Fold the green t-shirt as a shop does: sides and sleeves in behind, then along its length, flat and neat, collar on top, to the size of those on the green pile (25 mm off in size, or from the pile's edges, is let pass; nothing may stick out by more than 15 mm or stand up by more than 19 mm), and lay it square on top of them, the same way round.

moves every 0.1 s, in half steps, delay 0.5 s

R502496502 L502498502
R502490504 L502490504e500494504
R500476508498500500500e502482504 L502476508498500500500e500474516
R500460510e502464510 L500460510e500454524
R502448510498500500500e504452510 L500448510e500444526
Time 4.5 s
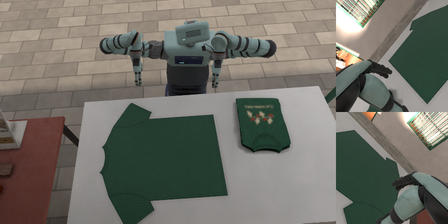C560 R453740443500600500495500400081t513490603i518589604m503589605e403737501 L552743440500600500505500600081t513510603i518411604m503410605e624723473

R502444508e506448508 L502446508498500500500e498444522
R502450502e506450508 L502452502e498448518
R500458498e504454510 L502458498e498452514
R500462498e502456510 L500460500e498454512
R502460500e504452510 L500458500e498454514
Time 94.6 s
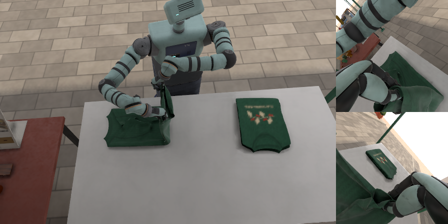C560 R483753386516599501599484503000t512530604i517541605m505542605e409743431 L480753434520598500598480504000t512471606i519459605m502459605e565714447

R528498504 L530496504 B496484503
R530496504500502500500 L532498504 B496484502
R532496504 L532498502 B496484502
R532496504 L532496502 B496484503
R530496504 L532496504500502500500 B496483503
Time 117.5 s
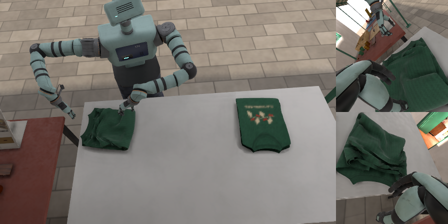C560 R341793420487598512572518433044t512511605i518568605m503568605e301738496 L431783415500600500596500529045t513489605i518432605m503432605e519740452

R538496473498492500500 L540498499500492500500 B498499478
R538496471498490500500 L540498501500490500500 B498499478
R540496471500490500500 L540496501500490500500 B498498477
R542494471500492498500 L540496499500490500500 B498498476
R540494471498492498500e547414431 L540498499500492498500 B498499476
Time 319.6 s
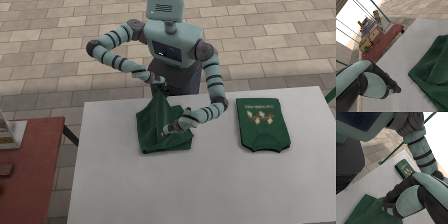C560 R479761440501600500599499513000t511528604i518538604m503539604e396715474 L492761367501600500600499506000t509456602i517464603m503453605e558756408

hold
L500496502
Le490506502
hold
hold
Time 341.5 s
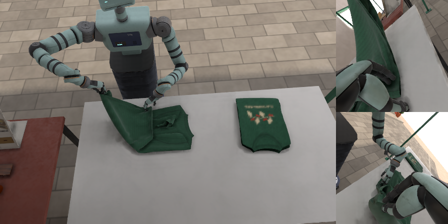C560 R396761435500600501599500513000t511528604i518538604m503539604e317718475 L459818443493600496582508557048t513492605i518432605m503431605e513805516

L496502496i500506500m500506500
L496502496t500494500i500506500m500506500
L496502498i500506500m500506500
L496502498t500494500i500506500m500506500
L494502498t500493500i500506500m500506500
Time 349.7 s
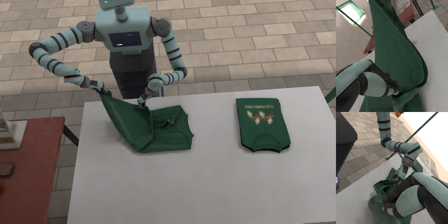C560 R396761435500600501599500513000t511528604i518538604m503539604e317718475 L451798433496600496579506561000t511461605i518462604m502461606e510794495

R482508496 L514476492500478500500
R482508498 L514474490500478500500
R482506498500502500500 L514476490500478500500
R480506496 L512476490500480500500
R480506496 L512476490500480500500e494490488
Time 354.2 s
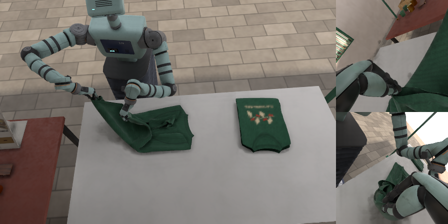C560 R382768431500600500599500512000t511528604i518538604m503539604e305722472 L429781402497600495551505586000t511460604i518462604m502461606e492785455

R542496519500490498500 B514495477
R542496517500490500500 B513495478
R542496515500492500500 B512496479
R542496517500492500500 B512496480
R540496515500492500500 B512496481
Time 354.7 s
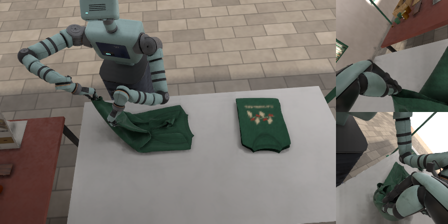C560 R383769430499600500599500512000t511528604i518538604m503539604e302721469 L413781394497600496559505581000t511460604i518462604m502461606e480785441

R536498513500494498500 B511497482
R532498514498494498500 B510497483
R530496514498494500500 B509497485
R526496514500494500500 B508497486
R524496512 B507497488
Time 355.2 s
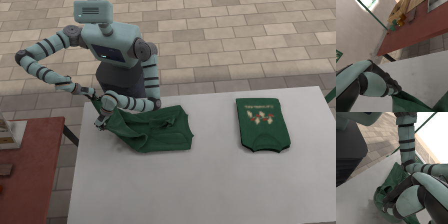C560 R382768430499600500599500513000t511528604i518538604m503539604e300721466 L397781389497600496565505576000t511460604i518462604m502462606e468785430

R520496510500496500500 B506498490
R516498508500496500500 B505499491
R514498506 B504499493
R510496504500498500500 B503499496
R506496504 B502499497
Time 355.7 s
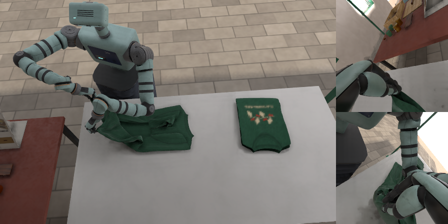C560 R382768430500600500599500512000t511528604i518538604m503539604e298721464 L386781385496600496569505572000t511460604i518462604m502462606e459785422

hold
hold
hold
hold
hold
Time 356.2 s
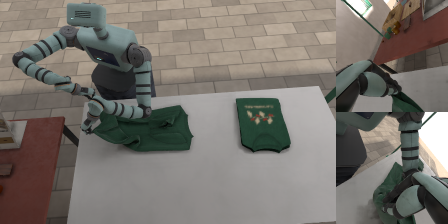C560 R382768430500600500599500513000t511528604i518538604m503539604e298721462 L381781384496600496571505570000t511460604i518462604m502462606e454785418

hold
hold
hold
hold
hold
hold
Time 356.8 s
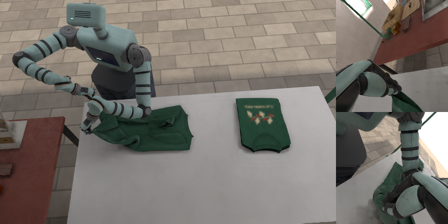C560 R382768430500600500599500512000t511528604i518538604m503539604e298721462 L381781384496600496571505570000t511460604i518462604m502462606e454785418

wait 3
R488508502500500498500 L498496488498494500500
R474520502500500496500 L496496474498488502500
R468524502500500494500 L494496472496486502500
R470524502500500494500 L492498472496484502500
R472526502502500494500 L494498472496484502500
R474526502502500494500 L496496474496486502500
R476526500500500496500 L494496476496486502500
R478528500500500496500 L494496476496484502500
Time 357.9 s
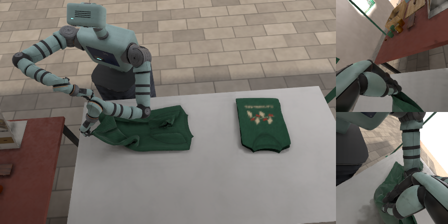C560 R379772430502600500599498512000t511528604i518538604m503539604e295723464 L380781380496600495567506574000t511460604i518462604m502462606e453784417

R478528500500500494500 L496496478496484502500
R480528500500500494500 L494496478494486504500
R482528500500500494500 L494496480494486504500
R482530500502500494500 L496498480496484502500
R482532498502500494500 L494498482496484502500
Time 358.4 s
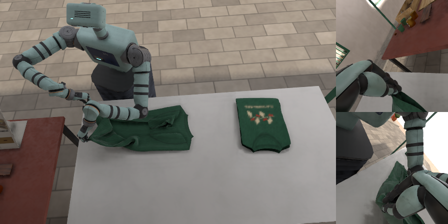C560 R371780429508600501599492512000t511528604i518538604m503539604e289731468 L378781372495600492556510583000t511460604i518462604m503462606e450783416

R484532498500500494500 L494500482496484500500
R486532500500500494500e496524508 L494504482498484500500
R486532500500500494500 L494508484498484500500
R486534498500500494500 L494514486496484500500
R488534498500500494500 L494516486496484502500
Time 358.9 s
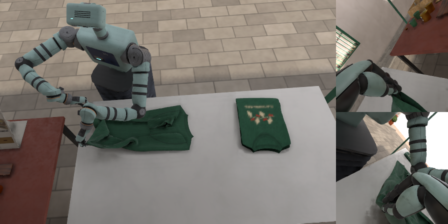C560 R366788429514599502598486512000t511528604i518538604m503539604e286740472 L376781365494599488543514589000t511460604i518462604m503462606e446782416

R490534500500500494500 L494516488498484502500
R490534500500500496500 L494516492498484500500
R490534500500500496500 L494518494498486500500
R490532500500500494500 L496520494498488500500
R492532500500502494500 L496524496498488500500
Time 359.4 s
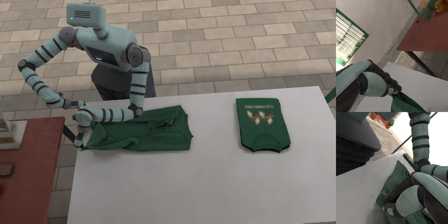C560 R362798428520598503597480512000t511528604i518538604m503539604e284748475 L374784360496599484529516594000t511460604i518462604m503462606e442781416

R492532502500502496500 L496524500500490500500
R496520502500500498500 L498514500500494500500
hold
R502498502500500500500
hold
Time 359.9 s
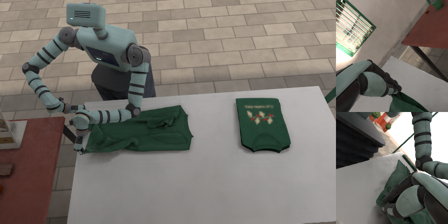C560 R359808428526597503596474512000t511528604i518538604m503539604e284756478 L372790357498598483515517597000t511460604i518462604m503462606e439782417

hold
hold
R500496500
R498496500
hold
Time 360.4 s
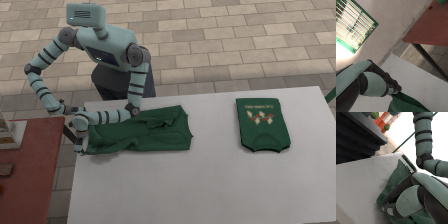C560 R358812428527596503595472512000t511528604i518538604m503539604e285760479 L372793357498598483512517598000t511460604i518462604m503462606e437783418

hold
hold
hold
L496498492498500500500
L490498480496500502500
L488498476494500502500
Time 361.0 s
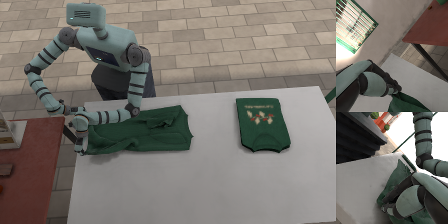C560 R358812427527596503595473512000t511528604i518538604m503539604e285760479 L372793357498598483512517598000t511460604i518462604m503462606e437783418

L490498476494500500500
L492500476494500502500
L492500476494500502500
L494502478494500500500
L494504478492500502500
L496506478492500502500
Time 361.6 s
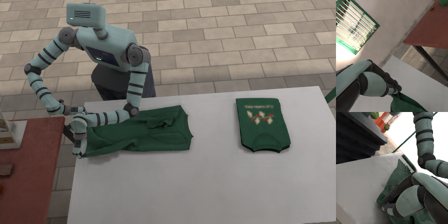C560 R358812427527596503595473512000t511528604i518538604m503539604e285760479 L369794352498598480512520597000t511460604i518462604m503462606e436781417

L496508478492500500500
L496510478492500502500
L498510480494502502500
L500506488
L502500498498500500500
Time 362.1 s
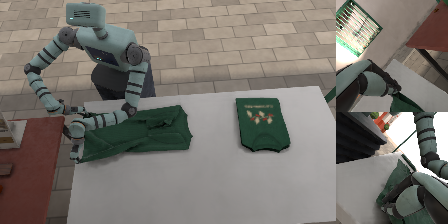C560 R358812427527596503595473512000t511528604i518538604m503539604e285760479 L367796345497597474511526596000t511460604i518462604m503462606e435778415

hold
hold
hold
hold
hold
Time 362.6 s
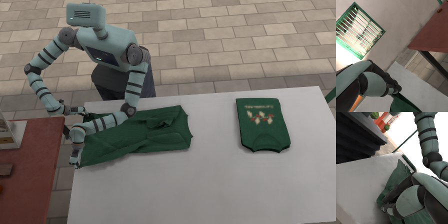C560 R358812427527596503595473512000t511528604i518538604m503539604e285760479 L366799340496595470512530595000t511460604i518462604m503462606e434776414

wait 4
L500494504
R502498502t503518494i499491496m501498499 L496486516504500500500
Rt502504498i500507501m500510501 L492478528506500500500
Rt502490500i501522502m500521502 L490474534508500500500
R500496502t503485500i502523501m500524501 L493476536510500498500e488496500
R498492502t502483501i502524499m501518500 L493478536510500498500
R494486502t500490500i501513498 L492482534508500500500
R488474506500500504500t500496500i500506499 L491486536510500500500
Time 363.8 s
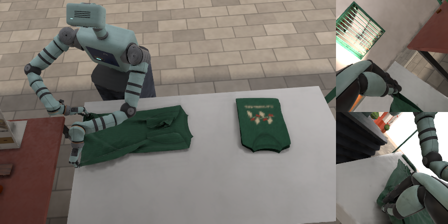C560 R358812427527596503595473512000t510528604i516539604m503540605e285760479 L365797342496596471511529595000t511460604i518462604m503462606e433776414

R484464508500500506500i500501500 L491488538510502498500
R486462508500504506500e486466504 L493490540510502498500
R490468508500508506500e486466506 L493490540512502498500
R490470510500508506500 L493492538512504498500
R490470510500510506500 L495494538512504498500e492498502
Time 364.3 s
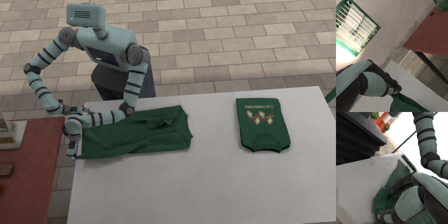C560 R357811428527596503596473512039t513513604i518565605m504565606e284760480 L363792351497598479512521597000t511460604i518462604m503462606e431777416

R490470510500512506500 L495496540510502500500e500496498
R492470512500512506500 L497498538510502500500e498500502
R492470512500510506500 L497504538510502498500e498502502
R494472514500510506500 L497510538508502498500e502502500
R494476514500512506500 L497512538508502498500e502506502
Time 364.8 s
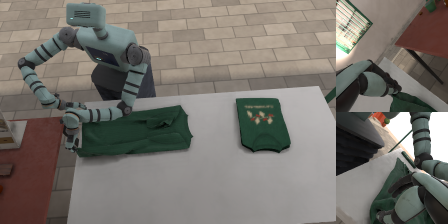C560 R353802430521598502598479506040t513513604i518565605m504565606e280751482 L360791362498599490515510598000t511459604i518462604m503462606e427779419

R494478514502512506500 L499514536508504498500e504504502
R496480514502514504500 L499516536508504500500e506502500
R496480514500516504500 L498516534508502500500e504506504
R496484514500516504500 L500518532508502498500e500512508
R496484516502516504500 L498522532508502498500e504508504
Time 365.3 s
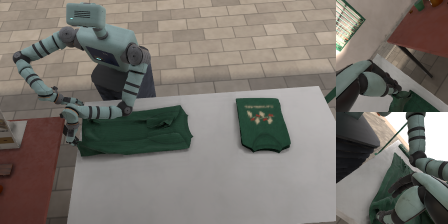C560 R350795433515599499599485496040t513513604i518565605m504565606e276743487 L359793373500600498517502599000t511459604i518462604m503462606e427780419

R496484516502516504500 L498524530506502500500e510502498
R498488514500514504500 L500522528506502500500e510504500
R500492510500508502500 L502514518
hold
hold
